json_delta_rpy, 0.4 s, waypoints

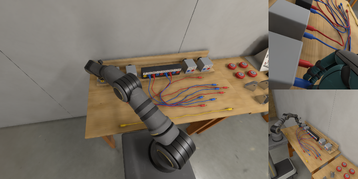R 541 216 907, 34 6 -94, -37 -91 -20, 2, tips 4 33 103, 20 47 106, 6 50 106. Base. Head -9 55. Camera 9 148 1552, 57 -9 -82, -15 -99 0

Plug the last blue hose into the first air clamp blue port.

{"arm": {"position": {"x": -10.8, "y": 0.3, "z": -1.3}, "rotation": {"roll": 0.0, "pitch": 0.0, "yaw": 0.7}, "grip": 0.24, "thumb": {"thumb_x": 9.2, "thumb_y": -10.3, "thumb_z": 2.1}, "index": {"index_x": -0.9, "index_y": 7.6, "index_z": -0.5}, "middle": {"middle_x": -1.2, "middle_y": 6.3, "middle_z": -1.9}}, "base": {"forward": -0.1, "left": 0.0, "turn_left": 0.0}, "head": {"pan": 0.1, "tilt": 0.0}}
